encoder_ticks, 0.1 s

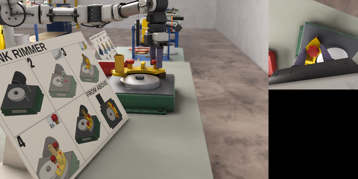R joints -20 87 77 65 -81 -100 106, 870 -132 115, 0 0 -100, 49 -87 0, 46. Torso joints 663. Base. Camera 929 -1251 369, -12 94 -31, 99 13 -1
1821,3034,2927,2790,1122,911,3259,46,663,0,0,2048

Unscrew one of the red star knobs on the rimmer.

1821,3034,2926,2791,1122,911,3600,46,663,0,0,2048
